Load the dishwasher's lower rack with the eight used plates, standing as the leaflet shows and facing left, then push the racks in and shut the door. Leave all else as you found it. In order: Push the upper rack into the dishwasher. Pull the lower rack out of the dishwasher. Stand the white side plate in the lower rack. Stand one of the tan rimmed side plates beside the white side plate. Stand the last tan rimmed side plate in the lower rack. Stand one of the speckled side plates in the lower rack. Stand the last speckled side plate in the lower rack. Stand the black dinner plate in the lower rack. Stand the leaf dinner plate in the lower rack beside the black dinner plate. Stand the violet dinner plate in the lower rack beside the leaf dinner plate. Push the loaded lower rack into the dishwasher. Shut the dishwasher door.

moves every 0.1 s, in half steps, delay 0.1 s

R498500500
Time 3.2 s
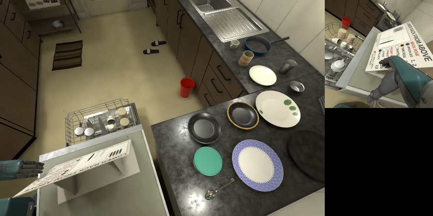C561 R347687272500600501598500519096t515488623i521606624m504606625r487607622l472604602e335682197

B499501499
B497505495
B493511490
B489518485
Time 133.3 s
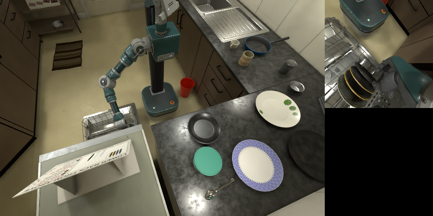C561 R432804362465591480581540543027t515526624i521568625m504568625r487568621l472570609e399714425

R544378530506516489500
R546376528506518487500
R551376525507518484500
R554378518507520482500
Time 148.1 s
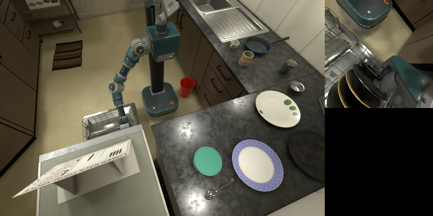C561 R433830362460590480579544542008t515531623i520556625m502553623r488552622l473555610e415733424

R502498500m500511502l500509500
Rm501506501r500507499l500506499
Rt500500501
Rt500502500
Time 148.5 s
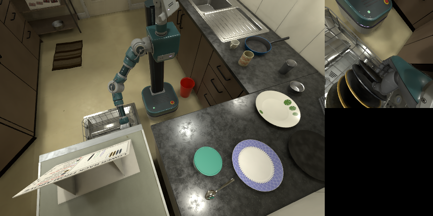C561 R433830362460590480579544542029t515522624i521567626m503566625r487568622l473568609e415733424

R500494502t500504500m501501500l500501500
R500488502
R502478502t500502500
R507466503
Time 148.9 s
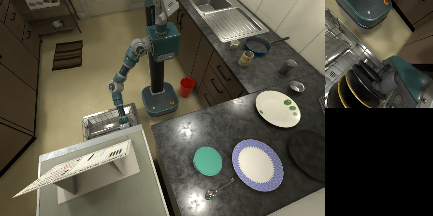C561 R433829362460590480579544542027t515525625i521567626m504568625r487568621l473570609e415732424

R509454504
R509442504
R514428512502502498500
R518412521504510497500
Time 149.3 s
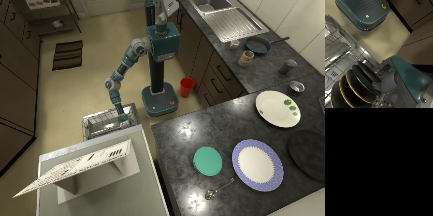C561 R435819363461590480579544542027t515526625i521567626m504568625r487568621l473570609e409728426

R522396528505516495500
R523384534507520493500
R527378536507522493500
R533376533507524493500
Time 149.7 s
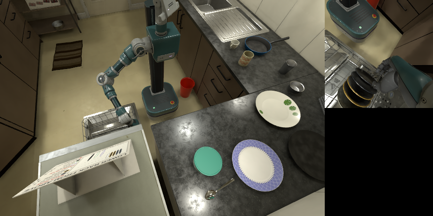C561 R439796369462592488585540534027t515526625i521567626m504568625r487568621l473570609e399718429

R536374528507524493500
R535374524507524493500
R534372518505524493500
R534370510503524493500
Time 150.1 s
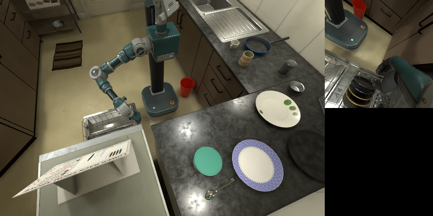C561 R446770375466594497592534520027t515526625i521567626m504568625r487568621l473570609e391705430

R535370502503524493500
R536372497503522493500
R537374493501522494500
R541376490499524494500
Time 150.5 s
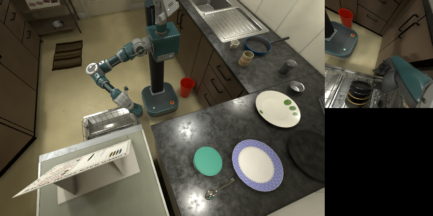C561 R454743376470595504595530505027t515526625i521567626m504568625r487568621l473570609e389697428

R546376487499524494500
R547378481499522494500
R548378475499522496500t500501500
R547378471497524496500e561490423
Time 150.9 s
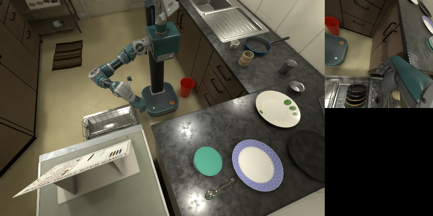C561 R463717372475597507596525489027t515526625i521567626m504568625r487568621l473570609e396698419

R547378467495524497500e552456429
R546380461495524497500e541426437
R544384453496524499500e537410446
R545388447493526497500e540408454
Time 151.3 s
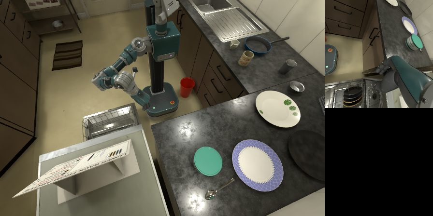C561 R473692364479597509593523471026t515527625i521567626m504568625r487568621l473570609e407690403

R546390442491526498500i500499500m500499500r500499500l500499500
R547394438491528498500
R550398430491530498500e556402471
R547406424489530498500e556398481
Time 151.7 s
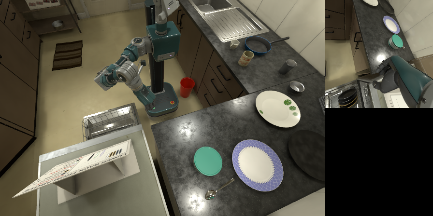C561 R483669351482598509586520452025t515527625i521567626m504567625r488567621l473570609e420674392

R541412417487534498500e570420481
R547428404487538498500e587438477
R545446402487538496500
R536472412485536495500
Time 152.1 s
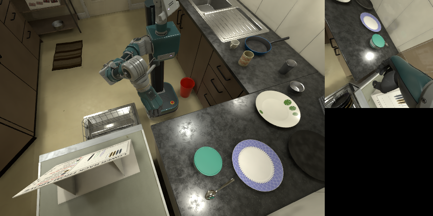C561 R493652332485599507570515431025t515527625i521567626m504567625r488567621l473570609e435654388

R524490432485530495500
R514500457489520496500
R508504478493510497500
hold
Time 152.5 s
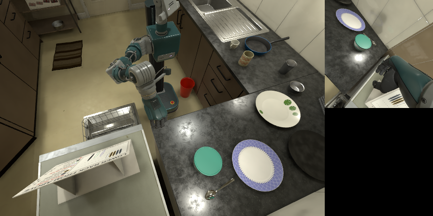C561 R497650319490599502556508418025t515527625i521567626m504567625r488567621l473570609e446649387

hold
R502500502498500500500
hold
R503496504
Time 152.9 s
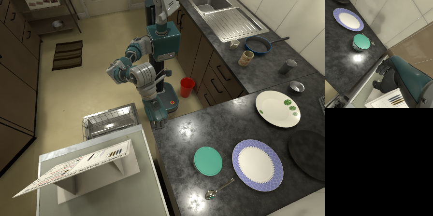C561 R498650318490599501556506417025t515527625i521567626m504567625r488567621l473570609e446650386

R501484504e500484502
R501466504e500468502
R501452504e504456499
R503446504e506452499
